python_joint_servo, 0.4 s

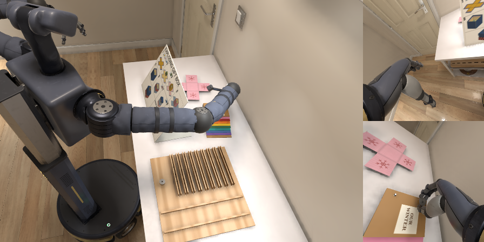R joints 83 45 -99 56 112 -41 -30, 694 -342 56, 0 0 -100, 86 51 0, 18, tips 15 31 124, 23 63 125, 5 64 125, -10 41 57, -21 41 52. L joints 61 124 -42 143 100 -58 30, 317 374 282, 0 0 -100, -100 0 0, 96, tips 15 12 123, 21 -106 124, 4 -106 125, -13 -107 122, -28 -104 102. Torso joints 666. Base. Camera -168 -729 1002, 50 38 -78, 66 -75 6
right.servo_j([1.441, 0.789, -1.735, 0.981, 1.949, -0.717, -0.519])
right.gripper.move(0.018)
right.move_thumb(0.015, 0.031, 0.124)
right.move_index(0.023, 0.063, 0.125)
right.move_middle(0.005, 0.064, 0.125)
right.move_ring(-0.010, 0.041, 0.057)
right.move_little(-0.021, 0.041, 0.052)
left.servo_j([1.062, 2.168, -0.733, 2.488, 1.748, -1.009, 0.530])
left.gripper.move(0.096)
left.move_thumb(0.015, 0.012, 0.123)
left.move_index(0.021, -0.106, 0.124)
left.move_middle(0.004, -0.106, 0.125)
left.move_ring(-0.013, -0.107, 0.122)
left.move_little(-0.028, -0.104, 0.102)
torso.move(0.666)
base.move(0.000, 0.000, 0.000)

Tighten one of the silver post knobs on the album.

right.servo_j([1.493, 0.802, -1.841, 1.055, 1.852, -0.630, -0.268])
right.gripper.move(0.002)
right.move_thumb(0.016, 0.042, 0.121)
right.move_index(0.022, 0.058, 0.123)
right.move_middle(0.006, 0.058, 0.123)
right.move_ring(-0.011, 0.043, 0.056)
right.move_little(-0.021, 0.041, 0.051)
left.servo_j([1.061, 2.168, -0.739, 2.489, 1.742, -1.004, 0.531])
torso.move(0.667)
